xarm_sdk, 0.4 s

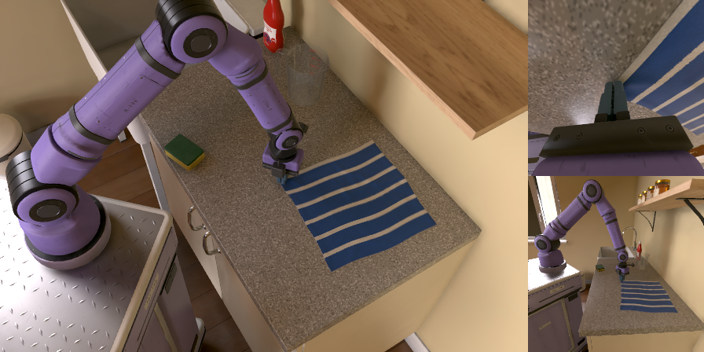R 552 -511 19, 0 -1 -100, -10 -99 1, 1. Camera -276 -677 1239, 55 15 -82, 24 -97 -1
arm.set_servo_cartesian([552.0, -510.8, 19.2, 179.3, 0.0, -5.8])
arm.set_gripper_position(10)

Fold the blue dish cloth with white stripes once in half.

arm.set_servo_cartesian([540.3, -560.9, 50.8, 180.2, -0.2, -12.8])
arm.set_gripper_position(0)
